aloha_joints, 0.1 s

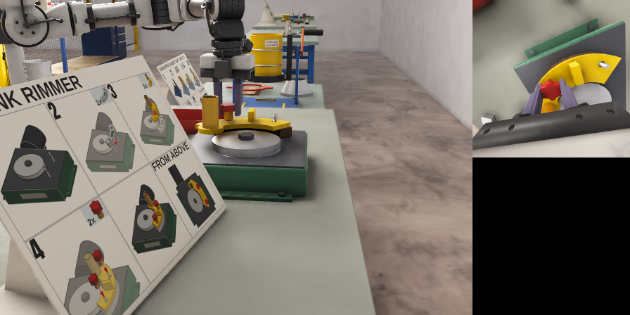R joints -33 94 87 94 -94 -92 38, 768 -132 116, 1 0 -100, 99 -15 1, 32. Torso joints 662. Base. Camera 929 -1251 369, -12 94 -31, 99 13 -1
[-0.574, 1.649, 1.525, 1.632, -1.648, -1.607, 0.664, 0.29, 0.662, 0.000, 0.000, 0.000]

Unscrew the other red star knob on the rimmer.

[-0.578, 1.656, 1.531, 1.635, -1.652, -1.602, 0.124, 0.00, 0.662, 0.000, 0.000, 0.000]
